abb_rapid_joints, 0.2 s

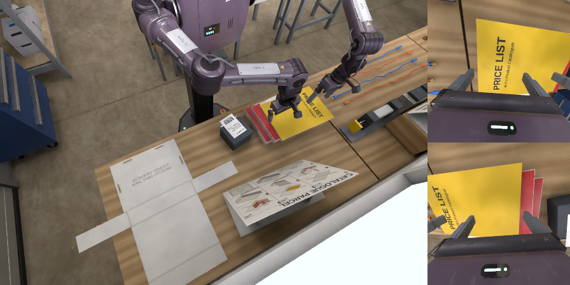R joints 86 -8 -99 69 -69 1 170, 455 168 138, 1 21 -98, -5 -98 -21, 110. L joints 94 70 -107 93 -72 11 110, 464 372 138, -1 -20 -98, -4 -98 20, 110. Torso joints 834. Base. Camera 743 -337 908, -36 19 -91, 46 89 1
T_ROB_R: MoveAbsJ [86.1,-7.9,-98.5,69.0,-69.1,1.2,170.1], vmax, fine, tool0;
T_ROB_R: g_MoveTo 110.0;
T_ROB_L: MoveAbsJ [93.6,70.0,-106.8,92.6,-72.1,11.4,110.4], vmax, fine, tool0;
T_ROB_L: g_MoveTo 110.0;
Set_torso [834.4];
Set_base [0.0,0.0,0.0];

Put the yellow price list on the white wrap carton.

T_ROB_R: MoveAbsJ [85.7,-8.0,-98.8,68.7,-68.7,0.9,169.8], vmax, fine, tool0;
T_ROB_L: MoveAbsJ [93.1,69.8,-107.0,92.2,-71.6,11.3,110.1], vmax, fine, tool0;
Set_base [-0.2,-0.3,0.0];
